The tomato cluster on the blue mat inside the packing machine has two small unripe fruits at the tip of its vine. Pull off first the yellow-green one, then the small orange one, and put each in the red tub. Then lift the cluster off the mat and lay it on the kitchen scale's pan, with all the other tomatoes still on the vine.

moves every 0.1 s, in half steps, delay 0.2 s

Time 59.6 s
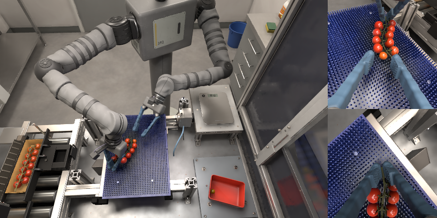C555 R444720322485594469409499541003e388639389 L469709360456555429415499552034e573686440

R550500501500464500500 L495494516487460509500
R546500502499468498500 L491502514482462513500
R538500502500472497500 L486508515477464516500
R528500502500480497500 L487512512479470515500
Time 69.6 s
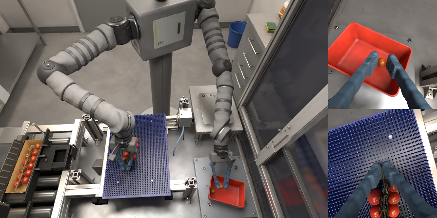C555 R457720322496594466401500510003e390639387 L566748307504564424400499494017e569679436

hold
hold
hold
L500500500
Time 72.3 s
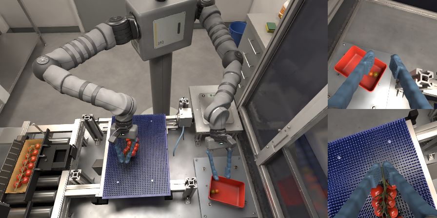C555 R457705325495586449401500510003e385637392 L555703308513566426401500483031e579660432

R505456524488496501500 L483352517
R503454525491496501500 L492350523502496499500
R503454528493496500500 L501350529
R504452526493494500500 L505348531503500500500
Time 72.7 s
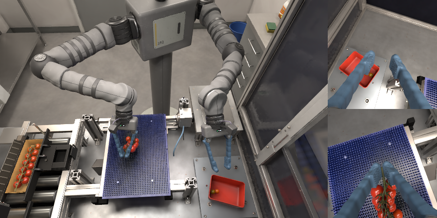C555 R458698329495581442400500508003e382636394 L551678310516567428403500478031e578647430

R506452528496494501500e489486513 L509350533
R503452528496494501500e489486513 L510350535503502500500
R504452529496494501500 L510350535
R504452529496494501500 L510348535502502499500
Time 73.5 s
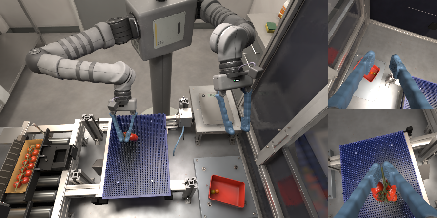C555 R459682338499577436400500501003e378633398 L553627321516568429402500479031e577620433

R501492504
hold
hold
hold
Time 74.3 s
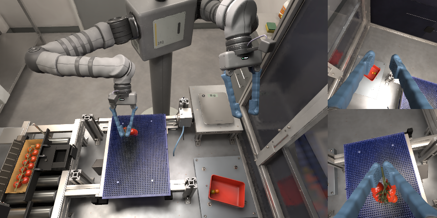C555 R462678341501577436400500498003e379632397 L554617323515568428402500479031e576615434

R609480514499480498500e573458444
R615478515499480498500
R615476515497480500500
R615476518497480500500
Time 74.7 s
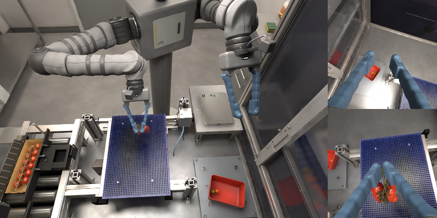C555 R479675343508576435401500488003e391626389 L554617323515568429402500479031e576615434

R615478518497480500500
R615478518499480498500
R613480519499478498500
R611482523499478498500e582476473
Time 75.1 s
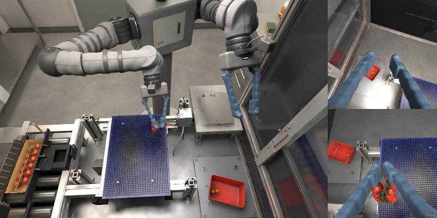C555 R499671346515575436403499477003e406620381 L554617323515568429402500479031e576615434

R607486528499478498500
R605488532499480498500
R603492536499480498500
R601494540499480498500
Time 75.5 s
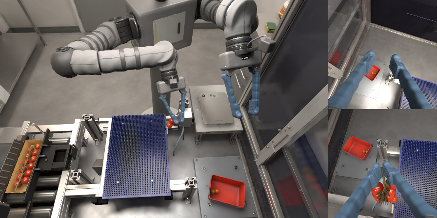C555 R517669350523575437406499465003e420617376 L554617323515568429402500479031e576615434

R597496546500478500500
R594500551502478499500
R592504555502478499500
R590508559502480499500
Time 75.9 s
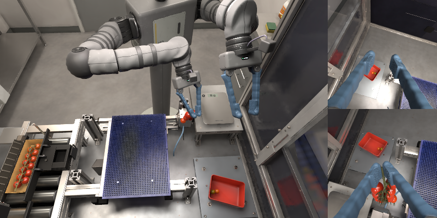C555 R534668358530574440411499454003e434615374 L554617323515568429402500479031e576615434

R586512564501480502500
R582516569501480502500
R581520574503478500500e577500504
R578520577503478500500
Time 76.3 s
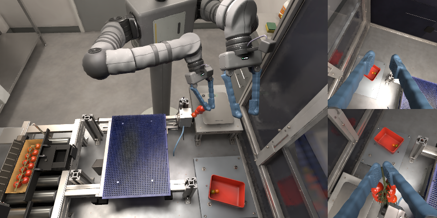C555 R549670368536575445417499444003e448616373 L554617323515568429402500479031e576615434

R576522578503478500500
R574522578503480500500
R570526575503482500500
R562530571503484500500
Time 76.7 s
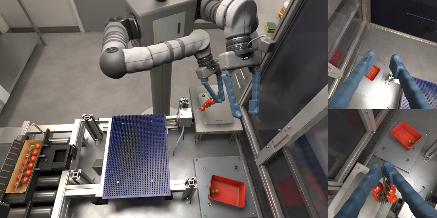C555 R562673382542576451425499434003e461616375 L554617323515568429402500479031e576615434

R551534567503486500500
R539540563503488500500
R528546559
R517552554500494500500
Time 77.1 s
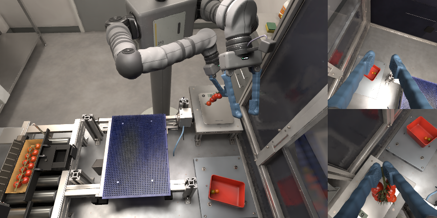C555 R572679393546577455430500428003e472619377 L554617323515568429402500479031e576615434

R509556550
R502556548
R501548542e534508513
R501538532e528490514
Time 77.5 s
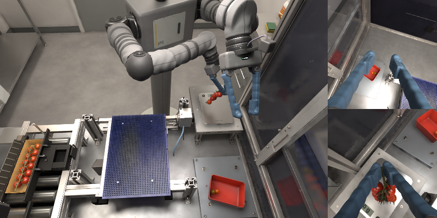C555 R574688402547577456432500426003e479623378 L554617323515568428402500479031e576615434

R501522519e518484511
hold
hold
hold
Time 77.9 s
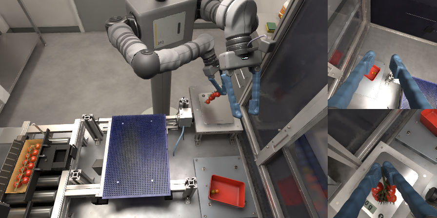C555 R574693406547577456432500426003e483622380 L554617323515568428402500479031e576615434

R500506500
R502514499
R502524499
R502532499
R502536496
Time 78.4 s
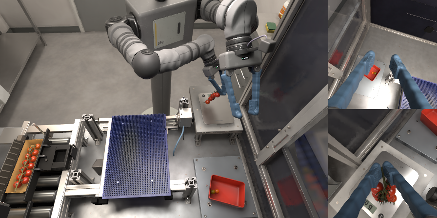C555 R574695406547577457432500426003e484623380 L554617323515568428402500479031e576615434

R505538494501500502500
R513534488
R519532481502500503500
R524532478505500504500
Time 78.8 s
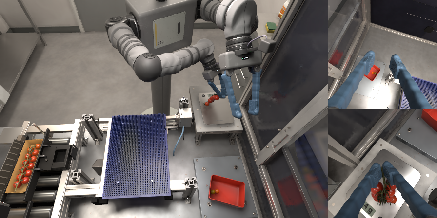C555 R575701405547577457432500426003e485627380 L554617323515568428402500479031e576615434

R524532475505500504500
R525534477505500504500
R524534478504500505500
R522536479504500505500
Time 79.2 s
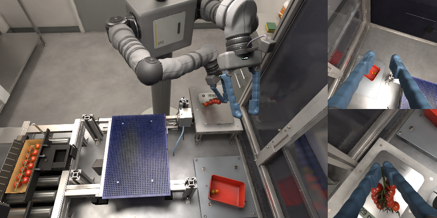C555 R579706402545579459432500427003e486632380 L554617323515568428402500479031e576615434

R520538480505500504500
R519542481505500504500
R517544485505500504500
R513544488504500505500
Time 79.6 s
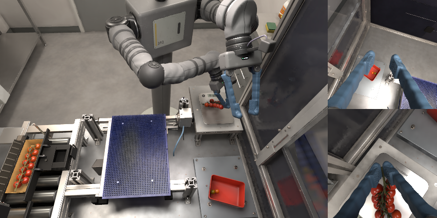C555 R583713398543581460432500427003e487637380 L554617323515568428402500479031e576615434

R510544490505500506500
R509542491
R507540493505500504500
R505538496504500502500
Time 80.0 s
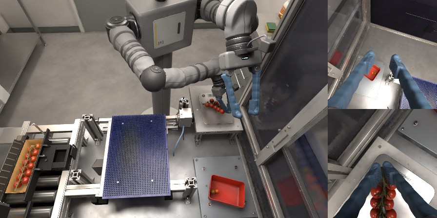C555 R585720396540584463432500427003e489643381 L554617323515568428402500479031e576615434

R503534498504500502500
R503528498502500503500
R503520498
R502512499501500502500
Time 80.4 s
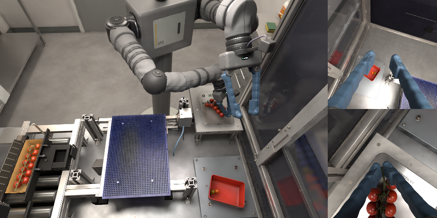C555 R586726395538585465432500427003e490647381 L554617323515568428402500479031e576615434

hold
hold
hold
R500500500500500500514
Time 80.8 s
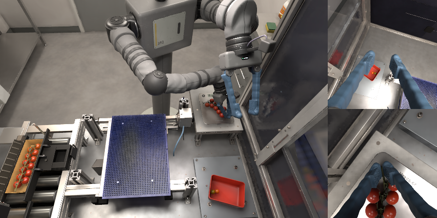C555 R586729395537586465432500427003e490648382 L554617323515568428402500479031e576615434

R500502500500500500508
hold
hold
hold
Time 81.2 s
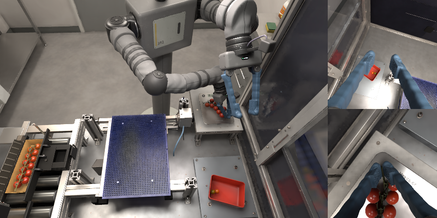C555 R586729395537586465432500427004e490648382 L554617323515568428402500479031e576615434

hold
hold
hold
R500488500
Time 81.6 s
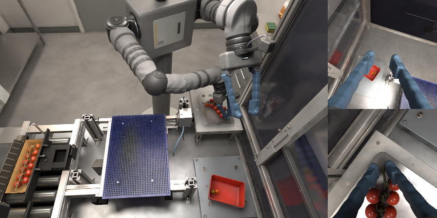C555 R586729395537586465432500427014e490648382 L554617323515568428402500479031e576615434

R498474501
R496454501
R492442503499500498509
R483428510494500495500
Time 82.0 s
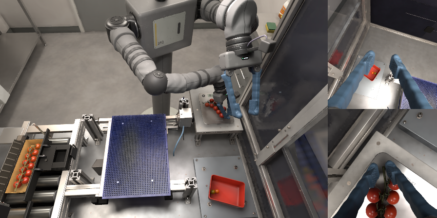C555 R586726395538586465432500427014e490646381 L554617323515568428402500479031e576615434

R471420518491500491518
R462414523489500488500e473432490
R456412522489500488509
R456412525489500488500
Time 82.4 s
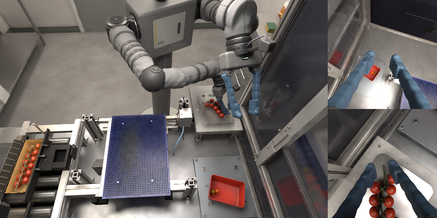C555 R583714397541583462432500427032e486636380 L554617323515568428402500479031e576615434

R456414525489500488505
R462426523490500490500
R470442517493500493500
R483466510495500496500
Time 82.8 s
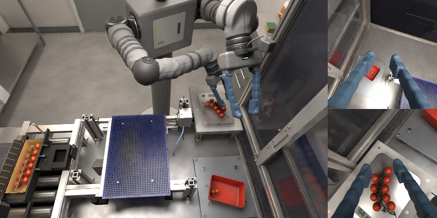C555 R575699401547577457432500426045e481625379 L554617323515568428402500479031e576615434

hold
hold
hold
R500500500
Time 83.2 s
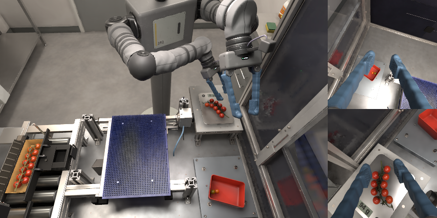C555 R572693403549575455432500426045e480622379 L554617323515568428402500479031e576615434

hold
hold
hold
hold
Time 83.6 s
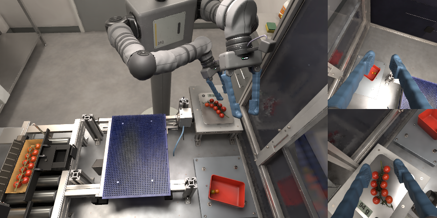C555 R572693403549575455432500426045e480622379 L554617323515568428402500479031e576615434

hold
hold
hold
hold
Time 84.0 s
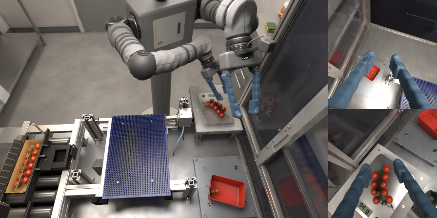C555 R572693403549575455432500426045e480622379 L554617323515568428402500479031e576615434

done
